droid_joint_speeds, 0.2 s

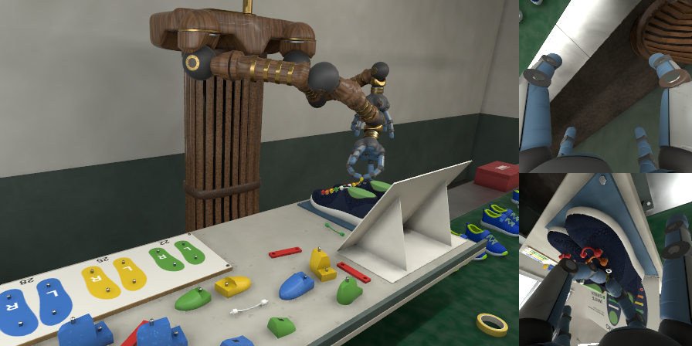R joints -33 89 -117 69 86 -106 88, 500 245 105, 33 -61 -72, 94 31 17, 5, tips 0 -11 163, 133 0 168, 1 13 163, -125 0 172. L joints -56 -66 102 136 80 -115 97, 266 605 219, 0 0 -100, 0 -100 0, 195, tips 0 110 179, 110 0 179, 0 -110 179, -110 0 179. Torso joints 494. Base. Camera 1336 -947 557, -74 60 -31, 62 79 4

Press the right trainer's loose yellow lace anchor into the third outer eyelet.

[-0.08, -0.03, -0.10, -0.06, -0.08, -0.08, -0.09, 1.00, 0.000, 0.000, 0.000, -0.006, 0.000, 0.002, -0.001, 0.005, 0.004, 0.010, 0.000, 0.005, 0.00, 0.01, -0.02, 0.00, -0.02, 0.00, 0.00, 0.00, 0.000, 0.000, 0.000, 0.000, 0.000, 0.000, 0.000, 0.000, 0.000, 0.000, 0.000, 0.000, 0.007, 0.000, 0.000, 0.00]
